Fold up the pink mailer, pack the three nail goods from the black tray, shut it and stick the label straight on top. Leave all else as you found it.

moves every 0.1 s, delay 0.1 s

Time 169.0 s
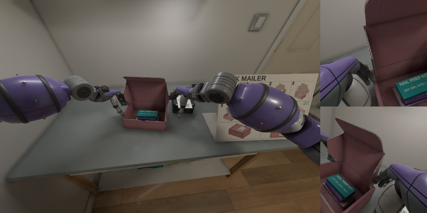C542 R515581342467594508474483595092t515493624i521600625m504600625r488601622e600561280 L455592354538593496496498400063t516493624i521415625m504414625r487414622e396534269 E491541

R479502501498507507500
R494501501499505503500 Li499497500
R509500500500503497500 Lt496495500
R518500500501502494500i500501500
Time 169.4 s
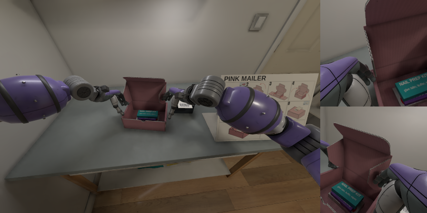C542 R510581342462592509483483597092t515493624i521600625m504600625r488601622e598563281 L455592354538592496496498400063t516493624i521415625m504414625r487414622e396534269 E491541

R517501500501502493500
R510501500
hold
R500501501500500500500
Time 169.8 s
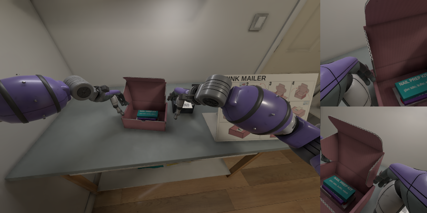C542 R516581341470595511484483597092t515493624i521601625m504600625r488601622e600561280 L455592354538592496496498400063t516493624i521415625m504414625r487414622e396534269 E491541

R500501502 Lt496494500
Lt495494501
R500499503500501499500 Li499497501
R498493509503506495500
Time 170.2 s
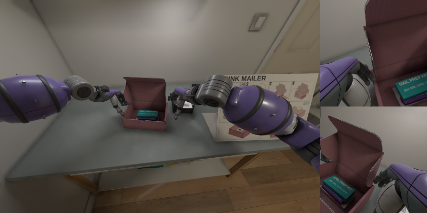C542 R516581341470595511484483597092t515493624i521601625m504600625r488601622e600561280 L455592354538592496496497400063t516492625i521415625m504414625r487414622e396534269 E491541

R497486515505511491500
R497483518506514489500 Lt499496499i500501499m500501500
R497483519506514488500 Lt500490499i500506499m500503500
R496483519506513488500 Lt501481498i500511499m500506500
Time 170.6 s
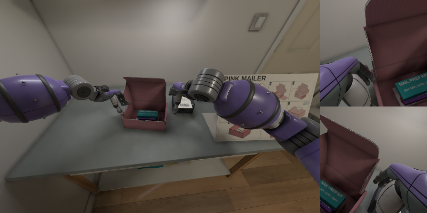C542 R516575347485596522498477597092t515493624i521601625m504600625r488601622e589560289 L455592354538593496495497400062t515492625i521415625m504415625r487414622e396534269 E491541

R494483518506513489500 Lt501479498
R483483520505510492500e465487523 Lt500484499i499508500m500502500
R471486520503506495500 Lt500493500i500503500m500499500
R459491514 Lt500501500i500501500m500497500
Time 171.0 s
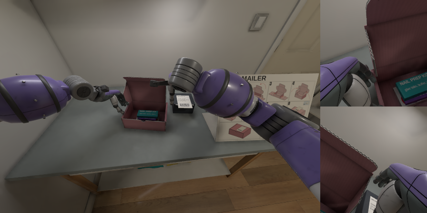C542 R511567356502595530510470595092t515493624i521601625m504600625r488601622e574555299 L454592354538593496495497400049t515483624i521418625m504420625r487414622e396534269 E491541

R454497504499500499500 Lt500502500i499500500
R461500491496500500500 Lt500504500i500499500m500498500
R472503480493500501500e474497505 Li500498500m500498500
R482503474490500502500 Lt500505500
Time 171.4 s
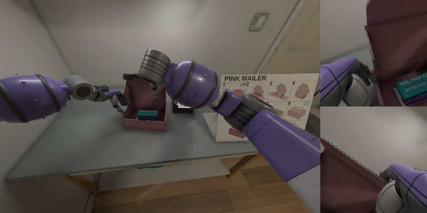C542 R495566355503596526511473596092t515493624i521601625m504600625r488601622e559554303 L454592354538593496495498400051t515484624i521419625m504417625r487414622e396534269 E491541

R489504473489500501500i500499500 Lt500505501i499497501
R493505475488499501500e493498501 Lt500506501
R494505479489499501500e497493502
R497503488493500501500e499494502 Li500496500
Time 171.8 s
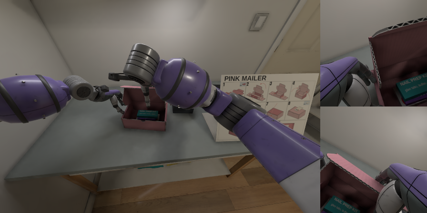C542 R489568342501600510511490599093t515493624i521601625m504601625r488601622e555553304 L454592354538593496495498400052t515485624i521419625m504416625r487414622e396534269 E491541

hold
Ri500498501m500498501
Ri501497501 Lm500499500
R500501500499500500500
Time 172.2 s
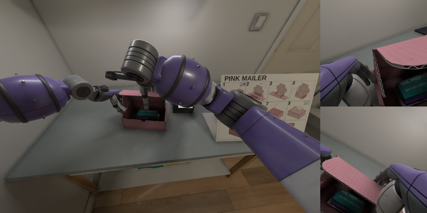C542 R489568340501600507511493599093t515493624i521601625m504601625r488601622e555552304 L454592354538593496495498400052t515484624i521419625m504415625r487414622e396534269 E491541

R499504494495500500500e501498500
R499508487491500501500m500498500e503494501
R499511485490500501500e505494501
R499511487492500501500i500497501m501497500e504495501
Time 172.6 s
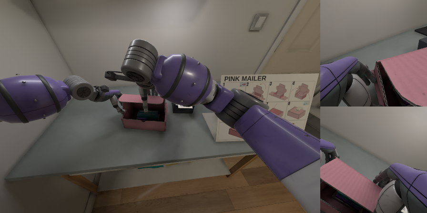C542 R489571335499600496511504599093t515493624i522601625m504601625r488601622e556550304 L454593354538593496495498400052t515484624i521419625m504415625r487414622e396534269 E491541

R499507492495500500500e502496501 Lt500507500
hold
Ri499497500
R500501501m500498500
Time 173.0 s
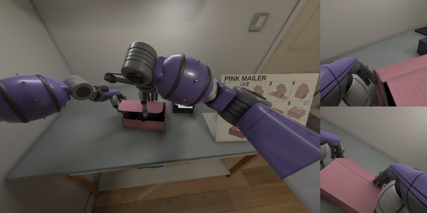C542 R488572333500600493511507599092t515493624i521600626m505600625r488601622e556549305 L454592354538593496495498400053t515485623i521419625m504415625r487414622e396534269 E491541

Rt500504500i499500500m499499500r500497500
R500501502498500500500t500510500i500501500m499500500r500491500
R500501504497501501500t500512500i500501500r500488500e501493501
R500500505496502501500t500512500r500488500e501490502
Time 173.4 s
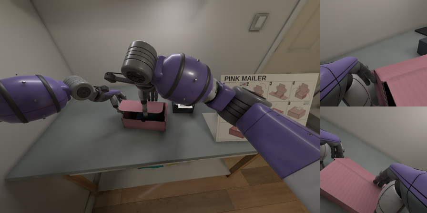C542 R488572334499600491512509599083t515502624i521601625m504600625r488594622e556548305 L454593354538593496495498400053t515485623i521419625m504415625r487414622e396534269 E491541

R500500505496502500500t501500500i500499500m500499500r500501500e500490502
R500500504496501500500t501506500i500493501m500495500r500499500e500492502
R500500504497502500500i500492501m500494500e499491502
R500500504497502500500t500506500r500499500e500492501
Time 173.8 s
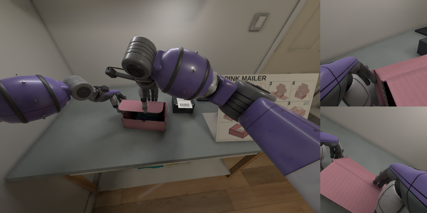C542 R488572335499599486515514598071t516510624i521596626m504596625r488591622e556544306 L454592354538593496495498400053t515485623i521419625m504415625r487414622e396534268 E491541

R500500504496502500500t500505500i500495500m500496500r500499500e500492501
R500500504496501501500t500504500i500495500m500496500r500499500e500492501
R500500504497501500500t500504500i500495500m500496500e500492501
R500500505497501500500t500505500i500494500m500495500r500499500e500492501
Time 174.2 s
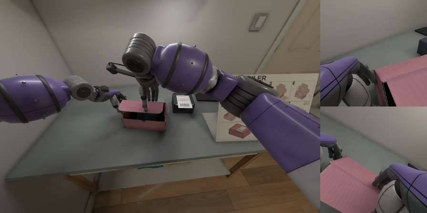C542 R488572336498598482516518597064t516514624i521592626m504593625r488590622e556541306 L454593354538593496496498400053t515485623i521419625m504415625r487414622e396534269 E491541

R500500505496502500500t500506499i500494500m500495500r500499500e499492501
R500500504496502500500t500507499i500494500m500495500r500498500e499492501
R500500504499502500500t500503500i500495500m500495500e500491501
R500503503506501500500t499490500m500493500r500495500e505491500
